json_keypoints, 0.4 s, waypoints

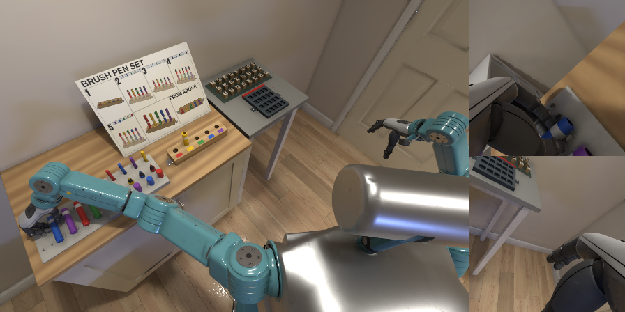R 484 -296 140, 0 0 -100, 100 0 0, 96, tips 15 -12 123, 21 106 124, 4 106 125. L 322 812 20, 0 0 -100, 57 -82 0, 13, tips 15 -33 125, 21 -60 126, 4 -61 125. Base. Camera 53 309 742, 56 -11 -82, -10 -99 6
{"right": {"points": [483.6, -296.4, 260.0, 426.1, -296.4, 139.7, 542.1, -296.3, 140.2], "thumb": [15.0, -11.9, 123.1], "index": [21.2, 105.6, 124.3], "middle": [4.0, 106.2, 125.3]}, "left": {"points": [322.1, 811.2, 140.2, 331.1, 798.0, 20.2, 312.5, 825.0, 20.3], "thumb": [15.0, -32.6, 124.7], "index": [20.9, -59.9, 125.6], "middle": [3.8, -60.9, 125.1]}, "base": [0.0, 0.0, 0.000]}

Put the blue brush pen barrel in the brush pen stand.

{"right": {"points": [484.2, -296.3, 260.5, 426.2, -296.3, 140.5, 542.2, -296.3, 140.5]}, "left": {"points": [322.1, 806.8, 163.2, 328.8, 798.8, 43.2, 317.2, 815.4, 43.1], "thumb": [16.2, -50.4, 118.9], "index": [20.3, -48.1, 121.7], "middle": [3.9, -56.8, 123.5]}, "base": [0.1, -0.1, 0.000]}
